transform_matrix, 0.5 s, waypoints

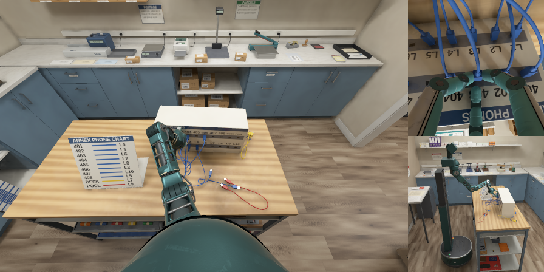R 653 132 169, 70 2 -71, 41 80 43, 17, tips 0 -12 153, 16 9 155, -17 10 153. Base. Head 0 50. Camera 106 0 833, 64 0 -77, 0 -100 0
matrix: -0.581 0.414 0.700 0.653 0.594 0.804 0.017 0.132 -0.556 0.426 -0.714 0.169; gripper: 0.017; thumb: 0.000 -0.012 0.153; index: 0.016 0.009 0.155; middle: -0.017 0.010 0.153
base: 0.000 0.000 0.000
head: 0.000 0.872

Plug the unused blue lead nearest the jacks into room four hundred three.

matrix: -0.581 0.415 0.701 0.661 0.594 0.804 0.017 0.130 -0.557 0.426 -0.713 0.167; gripper: 0.001; thumb: 0.000 -0.006 0.151; index: 0.006 0.003 0.150
base: 0.000 0.000 -0.001
